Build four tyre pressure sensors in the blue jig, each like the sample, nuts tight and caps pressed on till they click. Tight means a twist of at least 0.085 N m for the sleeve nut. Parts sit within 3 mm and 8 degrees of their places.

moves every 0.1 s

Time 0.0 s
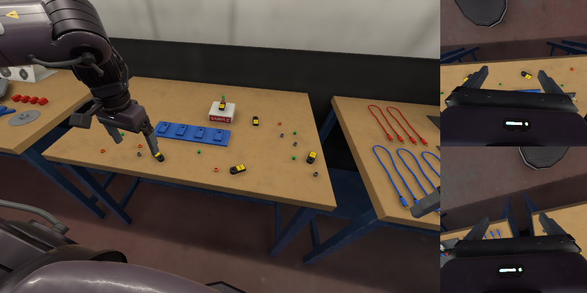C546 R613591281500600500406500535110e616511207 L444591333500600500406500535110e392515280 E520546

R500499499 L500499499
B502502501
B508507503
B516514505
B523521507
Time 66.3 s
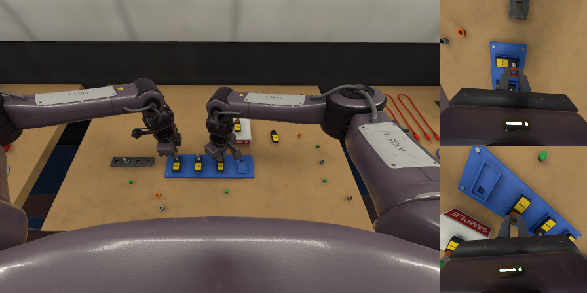C560 R502664331500600500419500442013e567570307 L456658331500600500500500600017e399559295 E500560

R501502499500553500500 L501514499
R501502499501547500514 L501515499
R501502499501529500510 L500515499
R501501499500506500500 L501513499
R501501499500482500500 L501511499
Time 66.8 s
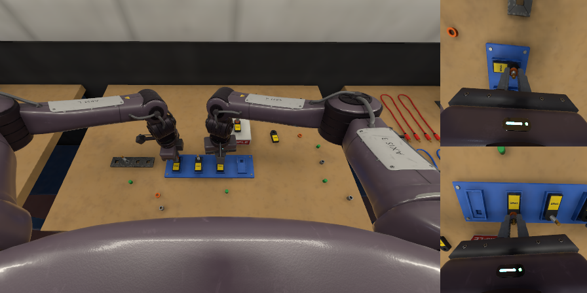C560 R502665330501600500401500486017e567573306 L456666330500600500500500600017e401563295 E500560

R501501499500463500500e497488504 L501508499
R501500499500452501500 L501505499
R501498499500447500500 L500502498500500500515
R502499498500446500500
R501499499500445500500e494484504 L501499499
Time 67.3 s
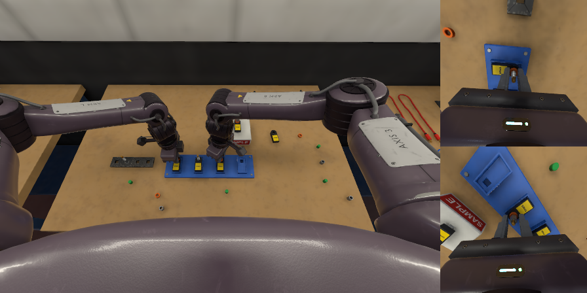C560 R502665330500600500453500412023e566567308 L456668330500600500500500600018e401564295 E500560

R501499499500445500500
R501498499500445500500
R501499498500445500500e492484503 L499499499
R501499499500446500500 L498498499
R501499499500446500500 L492497499
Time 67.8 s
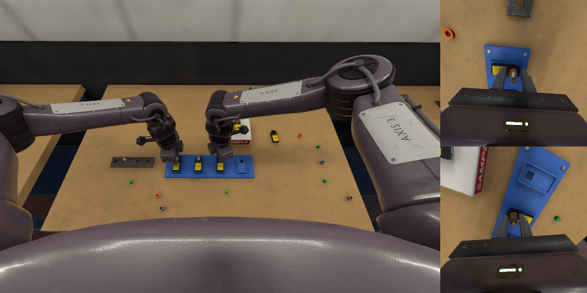C560 R502665330500600500553500415023e562557310 L455668330500600500501500600032e401564295 E500560

R501499499500445500500e488482502 L486496499
R501499499500445500500 L476494499
R500499499500445500500 L467492498e483491487
R501499499500446500500 L459491499e479489482
R501499498500446500500 L454490499500500500494e478490479
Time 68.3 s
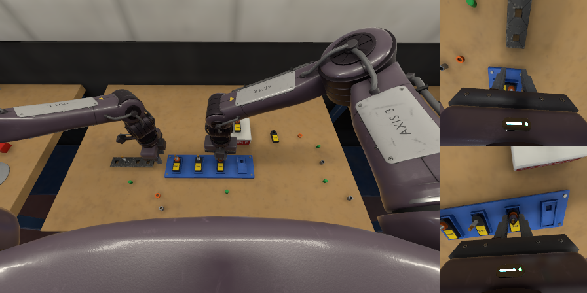C560 R502665330500600500600500503023e556548310 L438664331500600500500500600032e392560287 E500560

R501499498500445500500e496497500 L450489499e478489477
R501499499500445501500e502504500 L450489499
R502499500499446501500e502506500 L452491499500500500504
R502499500500445500500e499503500 L454493499
R502499499500445500500e497499500 L460494500
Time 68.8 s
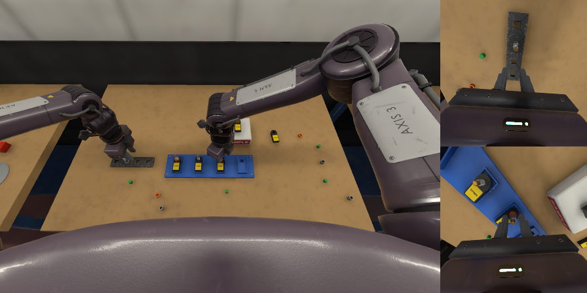C560 R502664330500600500547500588023e556546310 L411659331501600500500500600026e381555274 E500560

R501499498500445500500e497499500 L468496499
R501499499500446500500e498502500 L478497499
R501500499500447500477e497501500 L487498499
R501499499500453500500e498502500 L494499499
R501499499500462500500
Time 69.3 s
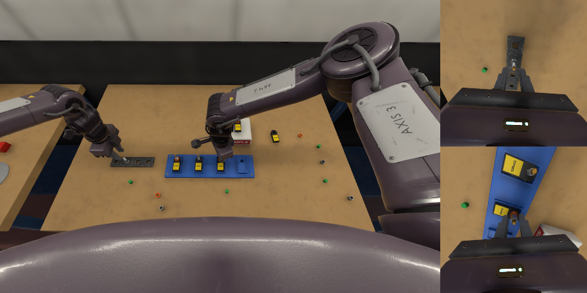C560 R502664330500600500455500589023e556545310 L402659331501600500500500600026e378554270 E500560

R501499499500479500500
R501499499 L501498499
hold
L501499499
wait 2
L501501499
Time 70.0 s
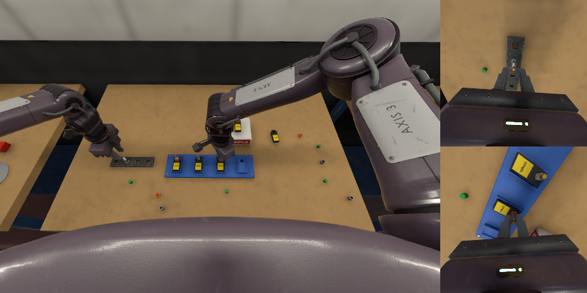C560 R502664330500600500445500583013e555544310 L402659331500600500500500600026e378554270 E500560

R501500499500503500500 L501503499
R501500499500519500500 L501508499
R501499499500537501500 L502513499
R501500499500548501500 L502516499
R501500499500553500500 L501515499500500501474
